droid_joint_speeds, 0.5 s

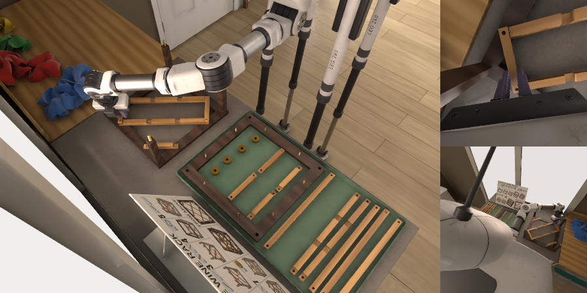R joints -10 95 103 65 65 78 84, 798 -276 36, -18 -18 -97, -71 70 0, 15. Torso joints 686. Base. Camera 1024 527 934, -35 -41 -84, -72 70 -4

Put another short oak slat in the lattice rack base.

[0.01, -0.02, 0.01, -0.01, 0.01, -0.01, 0.01, 1.00, 0.000, 0.000, 0.000, 0.000]
